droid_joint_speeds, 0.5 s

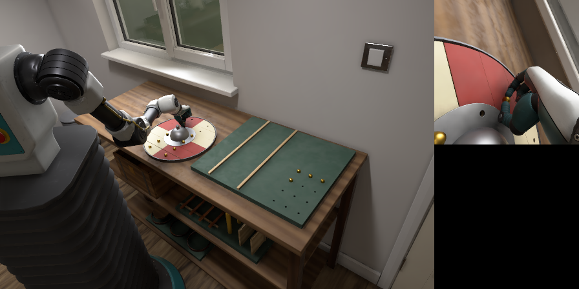R joints 24 7 56 -6 -40 -2, 578 -337 11, 5 -22 -97, 100 0 5, 3, tips 18 33 106, 18 58 108, 7 45 63, -10 43 56, -22 41 51. Torso joints 460. Base. Camera -663 -584 814, 79 7 -60, 0 -99 -11

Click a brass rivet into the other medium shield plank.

[-0.01, 0.00, 0.04, 0.00, -0.03, 0.00, 1.00, -0.001, -0.010, 0.005, -0.001, 0.010, 0.006, 0.000, 0.000, 0.000, 0.000, 0.000, 0.000, 0.000, 0.000, 0.000, 0.000, 0.000, 0.000, 0.000]
